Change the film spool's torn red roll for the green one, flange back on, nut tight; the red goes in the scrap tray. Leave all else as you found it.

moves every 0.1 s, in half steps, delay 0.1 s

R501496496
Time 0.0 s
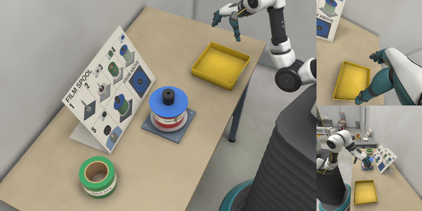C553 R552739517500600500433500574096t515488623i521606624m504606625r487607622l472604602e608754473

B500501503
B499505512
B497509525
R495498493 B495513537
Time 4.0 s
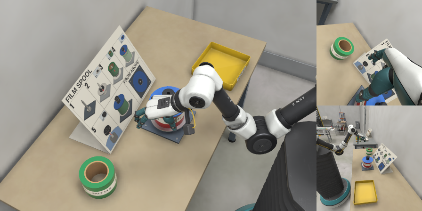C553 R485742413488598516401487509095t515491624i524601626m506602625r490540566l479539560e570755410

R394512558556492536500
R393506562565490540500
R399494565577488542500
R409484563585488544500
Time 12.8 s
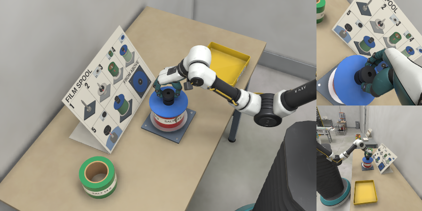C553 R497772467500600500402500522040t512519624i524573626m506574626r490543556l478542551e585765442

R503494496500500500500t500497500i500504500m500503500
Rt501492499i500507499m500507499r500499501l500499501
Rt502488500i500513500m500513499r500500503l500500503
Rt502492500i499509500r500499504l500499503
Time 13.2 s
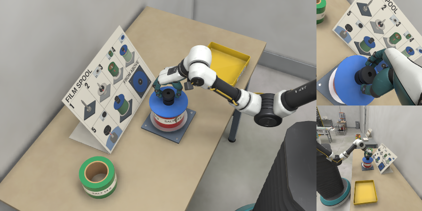C553 R497771467500600500402500522052t513513624i525579625m506580626r490542557l478541552e585765442

Rt502497500i499504500m500504499r500498507l501497504
Rm500498500l501498505
Rr500499505l500500503
R493496507r500500502l500501503
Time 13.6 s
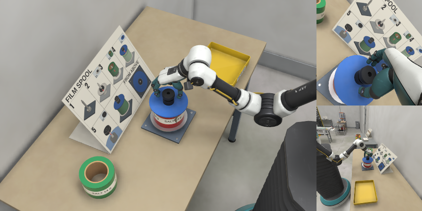C553 R497771467500600500402500522063t515508624i524585625m506586625r490540564l478539557e585765442

R469496530r500500502l501500502
R450496545l501500501
R446496536l501500501
R445494511t501509501
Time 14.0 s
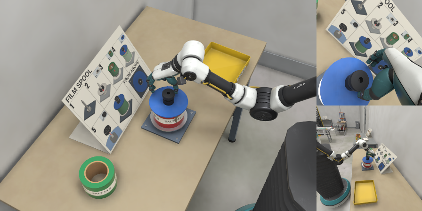C553 R491771474501600500402501522070t512500624i524585625m506585626r490540566l479539559e581761446

R447494479t506511501
R463496453t509510501
R490498439t512507501
R520498443t512499501
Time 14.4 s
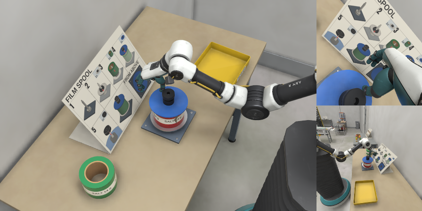C553 R481771471500600500402500521054t510516624i524585625m506585626r490540566l479539560e573756443

R545498462t509494501
R553498491t503492500
R549500518t499491500
R535500538t495491500
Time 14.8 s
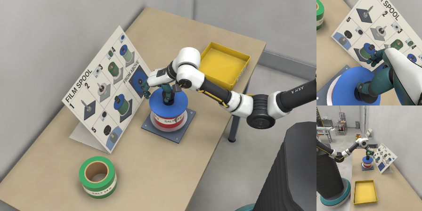C553 R489770465499600500402499522057t525514624i524585625m506585626r490540566l479539560e577761438

R512498550t493492500
R486496548t490499500
R462496535t490507501
R447494511t489514501
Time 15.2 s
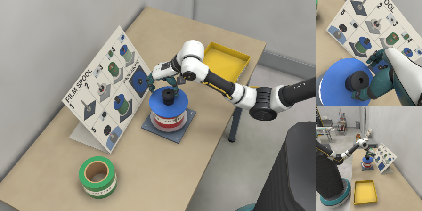C553 R491771474501600500402501522077t522494624i524585625m506585626r490540566l479539560e580761446

R443496480t494517500
R456496454t501517500
R486496440t507513500
R516496442t510504501
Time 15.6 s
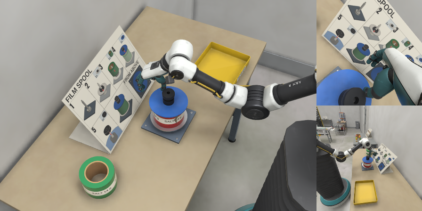C553 R481770471500600500402500521055t506515623i524585625m506585626r490540566l479539560e573756443

R545498460t509496501
R556500487t507491502
R552502517t503486502
R537502540t496483501
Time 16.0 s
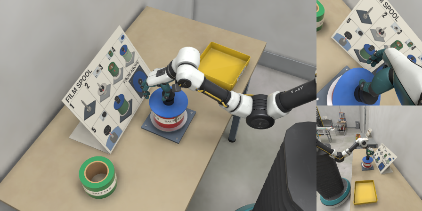C553 R488770464499600500402499522049t523521623i524585625m506585626r490540566l479539560e577761438

R515502554t491485500
R489500553t489492500
R463496539t489503501
R446496513t487511500
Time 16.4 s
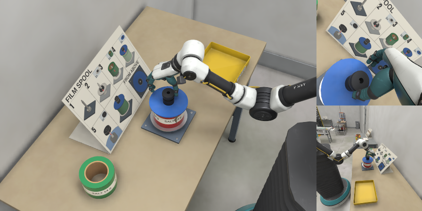C553 R491770474501600500403501522077t521494624i524585625m506585626r490540566l479539560e580761446

R443496480500500502500t492514500
R459496453t499514500
R486496440t506511501
R516498442t511504501
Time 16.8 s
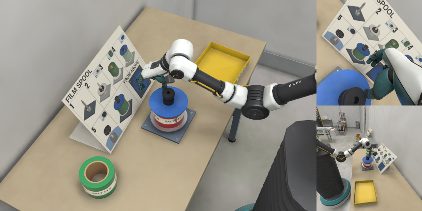C553 R482770472500600500402500521058t502513622i524585625m506585626r490540566l479539560e573756444

R543500460t512497502
R562502484t511489502
R580504510t505484502
R576504526t498482501
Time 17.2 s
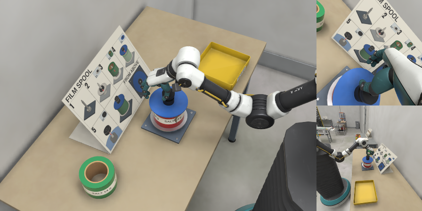C553 R489769464499600500402499522050t522520624i524585625m506585626r490540566l479539560e577761438

R545500520t493486500
Rt495496500
Rt497502500
Rt498504500
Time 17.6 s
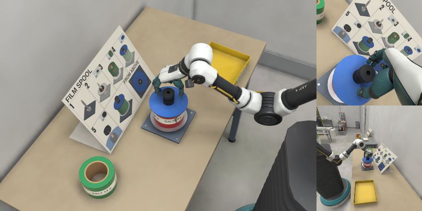C553 R498770468499600500402499522066t516504625i524585625m506585626r490540566l479539560e585765443

hold
hold
R504498503
R504498503t500501500
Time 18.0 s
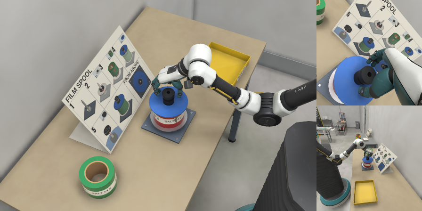C553 R497770467500600500402500522063t515508625i524585625m506585626r490540566l479539560e584765443

hold
hold
R503496496
hold
R500496500
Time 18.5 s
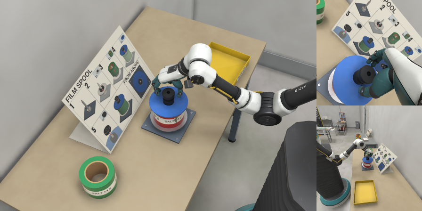C553 R497770468500600500402500522062t515508625i524585625m506585626r490540566l479539560e584765443

R479496520
R455496542
R443496539
R441494520
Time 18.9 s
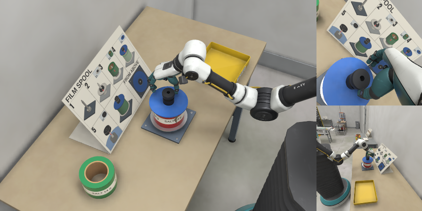C553 R492770473501600500402501522070t514500624i524585625m506585626r490540566l479539560e581762446

R446494493500516502500t504510501
R461496470500538502500t507511501
R494496458500560502500t510508501
R529498459500576500500t513500501
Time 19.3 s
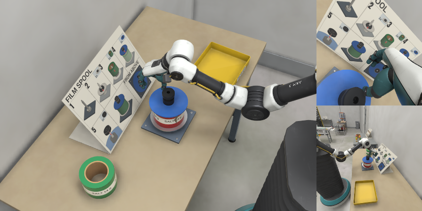C553 R482769474500600500407500538054t508516624i524585625m506585626r490540566l479539560e573757443

R569500471502584500500t511492501
R599502486502586498500t504486501
R582502499502584498500t496486500
R540500502500584500500t494490500
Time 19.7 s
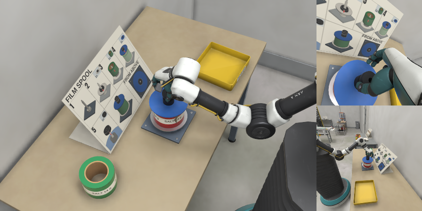C553 R496769469500600500444500583059t523512625i524585625m506585626r490540566l479539560e575761428

R509498498500584500500t494497500
R499498494500586498500t495500500
R496496489500574498500t496502500
R494496489500558498500
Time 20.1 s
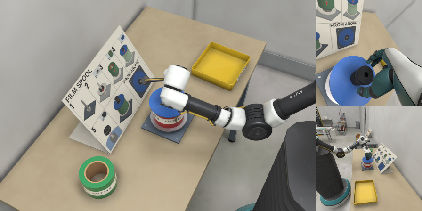C553 R498770469500600500501500600064t516507625i524585625m506585626r490540566l479539560e569756424

R498496491502536500500
Rt500501500
R504496499500502500500
hold
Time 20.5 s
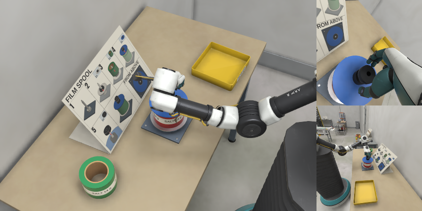C553 R497770468500600501522499598063t515508624i524585625m506585626r490540566l479539560e564751423

hold
R501498496
hold
R501498494
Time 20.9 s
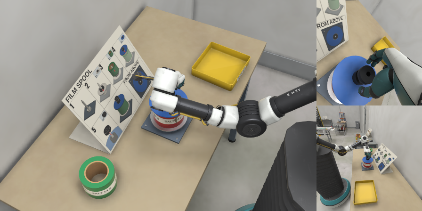C553 R497770468500600500522500598062t515508624i524585625m506585626r490540566l479539560e564751423

hold
R501498496
hold
hold
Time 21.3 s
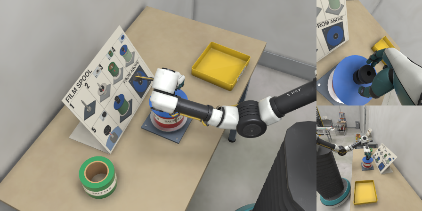C553 R497770467500600500522500598062t515508624i524585625m506585626r490540566l479539560e564751423

Rt500503500i500497500m500496500
Rt500512500i500488500m500488500
Rm500488500
Rt500511500i500488500m500488500
Rt500503500i500499500m500498500
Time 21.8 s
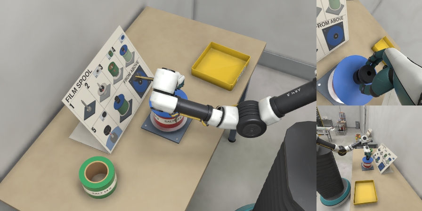C553 R497770467500600500522500598045t515517625i524577626m506576626r490540566l479539560e564751423

R501496496t501515497i499492498m500492497r500500498l500500499
Rt503532490i498484496m500485494r500500497l500500497
Rt504543483i498477494m500478491
Rr500500497l501500497
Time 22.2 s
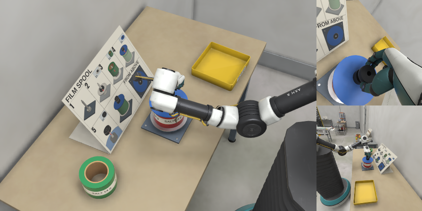C553 R497770468500600500522500598040t515520624i524575625m506575625r490540565l479539558e564751423

R502494498500480500500t505543482i497474492m499475490r500500497l501501498
R500494498500454500500l501501498
R500496498500428500500i496474493r500500497l500500498
R500496498500410500500
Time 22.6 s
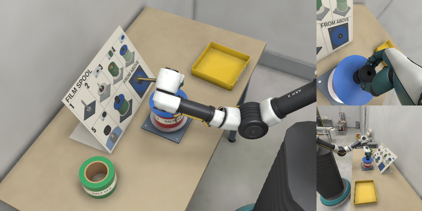C553 R497770467500600500507500600039t515521624i524575625m505574625r490540561l479540555e566753423

R503496496500400500500t504542483i497475493m501476491r500501497l500500498
R501496496500398502500t504541484i498476494m501477492l500501498
R501496496500398502500t503539485i498477494m501478492r500501498l500501498
R501496496500396500500t503539485i498478494m500479492r500501498
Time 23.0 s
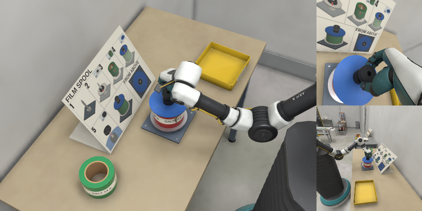C553 R497770468500600500442500582039t515520624i524574625m506574625r490540558l479540553e577762426

R501496496500396500500t504537487i497479495m500480493l500501499
R501496496500396500500t504536488i497480495r500501499l500501499
R501496494500396500500t504535488m500481493r499501499
R501496494498396500500i498481495r499502499
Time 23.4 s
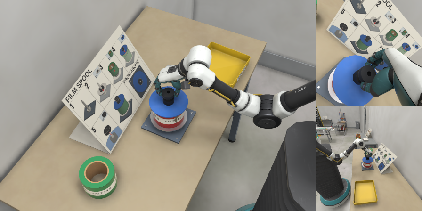C553 R497770468500600501402500521039t515520624i524574626m506574626r490541557l478542551e584764443

R501496494498398500500t504534489
R501496494498396502500t504535488
R501496494498396502500t504536487i497481495
R503496496498398500500t505537487i497481495m499481493
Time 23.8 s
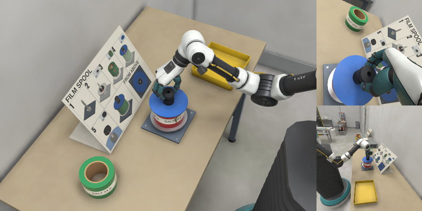C553 R497770468500600501414501449039t515519624i525573625m506573625r490543556l478542551e584757460

R503496496498410500500t505539486i497480495m499480493
R501494494498428500500t506541484i497478494m499479492
R503492495500456500500t505542484
R503488496500482500500
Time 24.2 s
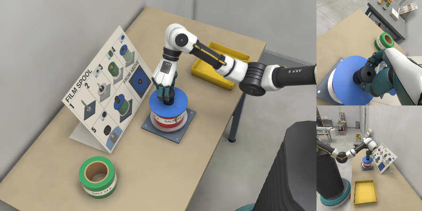C553 R497770468500600500462500407039t515519624i524573625m505573625r490543556l478542551e572746462

Rt504541485m501480493
R503492496
hold
Rt504540486i498479495m500481493
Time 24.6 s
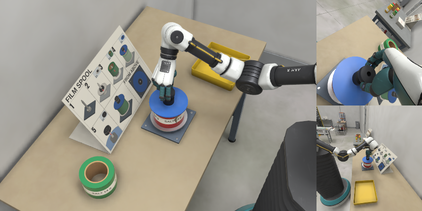C553 R497769467500600500470500405039t516519624i524573625m506573625r490543556l478542551e570744462

hold
Rt504539486i497480494
Rt503538487i497481495
Rt503537488m499482494
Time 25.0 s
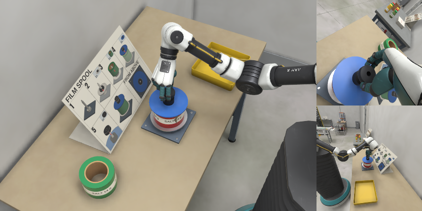C553 R497769468500600500470500405039t516519624i525573626m507573625r490543556l478542551e570744462

Ri497481495
R502494498t504536488
R504494499
hold
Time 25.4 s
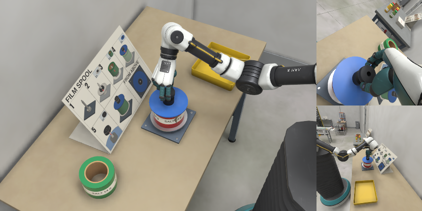C553 R497769468500600500469500405039t516519624i524573625m506573625r490543556l478542551e570744462

Rt503538487
hold
hold
R502484498
R504472503500502502500
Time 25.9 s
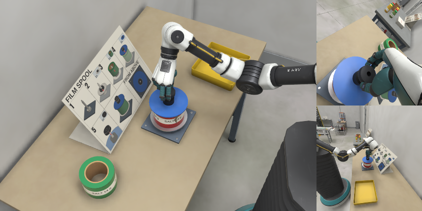C553 R497768468500600500469500405039t516519624i524573625m506573625r490543556l478542551e570744462

R510462519500514502500
R521462539500528500500
R534476564500540500500
R543498580500546500500
